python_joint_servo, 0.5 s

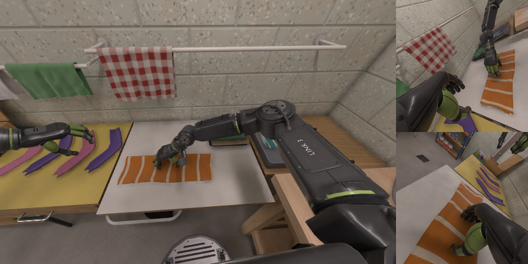R joints 87 11 -116 83 107 -27 -25, 453 84 22, 0 0 -100, 9 100 0, 69, tips 15 5 124, 21 89 125, 4 89 125, -13 90 122, -28 91 108. L joints 62 87 -63 99 133 -51 -58, 457 359 213, 21 -26 -94, -57 75 -33, 45, tips 15 -17 124, 21 -77 126, 4 -77 126, -13 -78 121, -28 -80 110. Torso joints 436. Base. Head -8 45. Camera 104 -8 588, 70 -10 -71, -14 -99 0
right.servo_j([1.523, 0.199, -2.031, 1.442, 1.873, -0.480, -0.444])
right.gripper.move(0.069)
right.move_thumb(0.015, 0.005, 0.124)
right.move_index(0.021, 0.089, 0.125)
right.move_middle(0.004, 0.089, 0.125)
right.move_ring(-0.013, 0.090, 0.122)
right.move_little(-0.028, 0.091, 0.108)
left.servo_j([1.086, 1.511, -1.094, 1.722, 2.320, -0.887, -1.015])
left.gripper.move(0.045)
left.move_thumb(0.015, -0.017, 0.124)
left.move_index(0.021, -0.077, 0.126)
left.move_middle(0.004, -0.077, 0.126)
left.move_ring(-0.013, -0.078, 0.121)
left.move_little(-0.028, -0.080, 0.110)
torso.move(0.436)
base.move(0.000, 0.000, 0.000)
head.move(-0.139, 0.785)

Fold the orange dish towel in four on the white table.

right.servo_j([1.507, 0.197, -2.031, 1.429, 1.868, -0.476, -0.452])
right.move_little(-0.027, 0.091, 0.108)
left.move_little(-0.028, -0.079, 0.110)
head.move(-0.142, 0.786)
